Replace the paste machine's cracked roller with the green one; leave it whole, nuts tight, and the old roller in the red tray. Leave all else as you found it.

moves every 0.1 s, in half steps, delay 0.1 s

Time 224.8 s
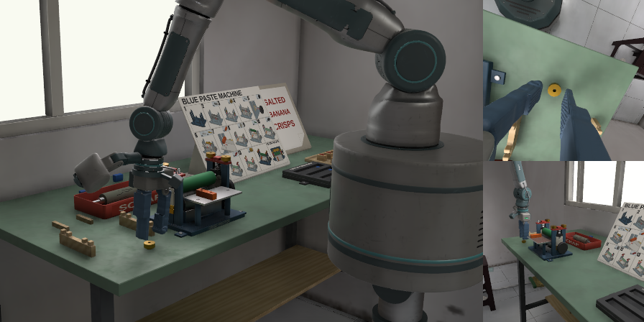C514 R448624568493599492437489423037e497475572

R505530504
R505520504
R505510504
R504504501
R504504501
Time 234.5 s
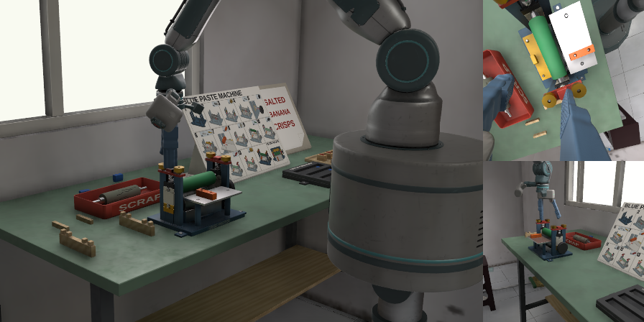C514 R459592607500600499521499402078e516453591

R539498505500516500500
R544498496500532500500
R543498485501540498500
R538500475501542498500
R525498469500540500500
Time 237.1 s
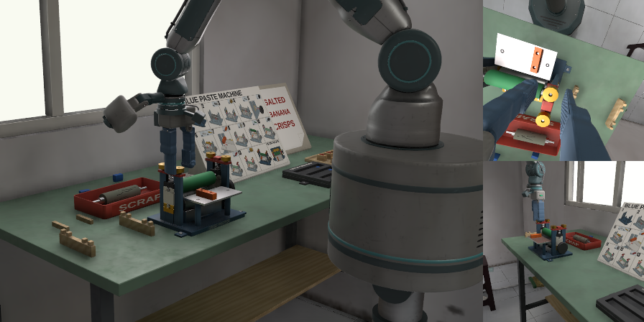C514 R461594598500600500437500423045e515452586

R527496509
R483496530
R456498542
R457498538
R483498501
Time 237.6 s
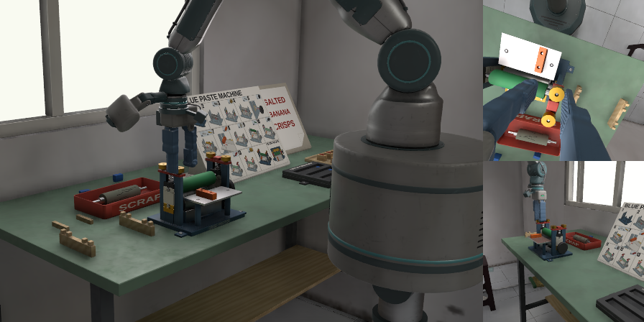C514 R460594601500600500437500422045e515452587

R513498462
R543496455
R555496481
R525496515
R485498533
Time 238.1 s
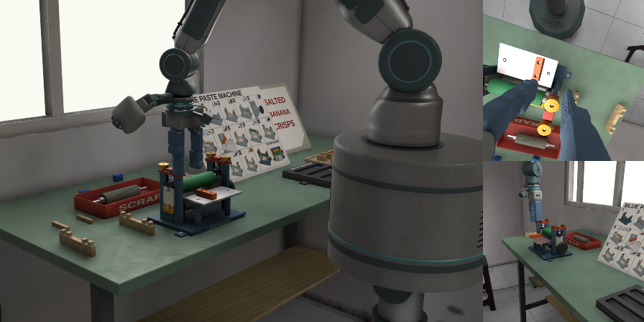C514 R467593597500600500437500423045e517450585

R456498542
R457498538
R482498502
R512496464
R543496455
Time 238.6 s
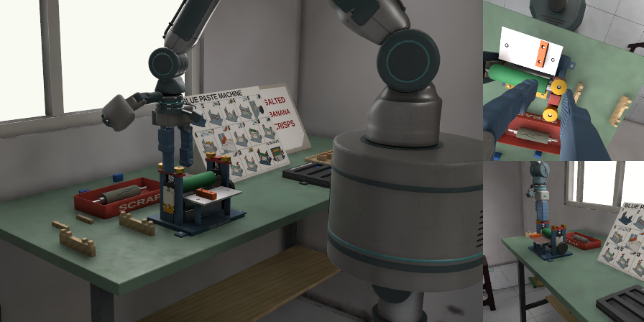C514 R459594601500600500437500423045e514453588

R554496478
R525498513
R484498535
R456498542
R457498538
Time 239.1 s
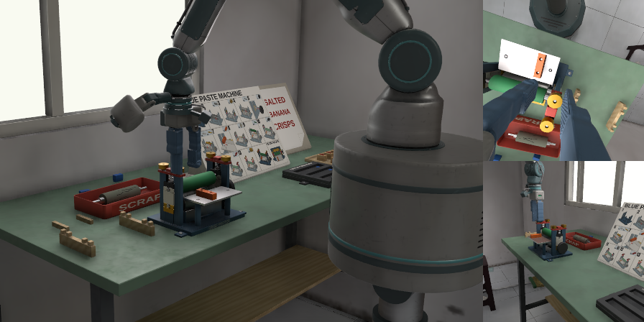C514 R463593599500600500437500422045e516451586

R482498502
R512498464
R543496455
R556496479
R525496513
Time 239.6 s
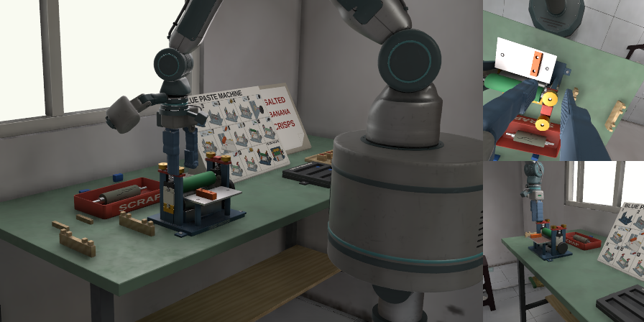C514 R464594596500600500437500423045e516451585

R484498535
R454500543
R449500546
R477498507
R509498467
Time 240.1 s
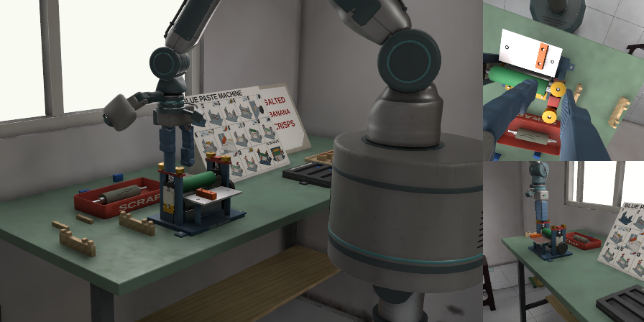C514 R459594602501600499437499423045e515453588

R542496457
R556496477
R527496513
R484498535
R455498544
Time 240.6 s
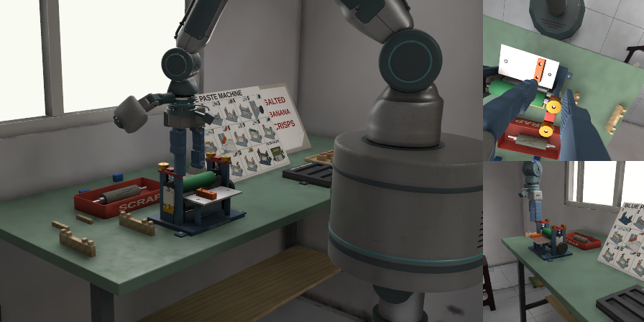C514 R466593597500600500437500422045e517450585

R453500545501498503493
R483502513501488503500
R517504480502478501500
R526502473502482501504
hold
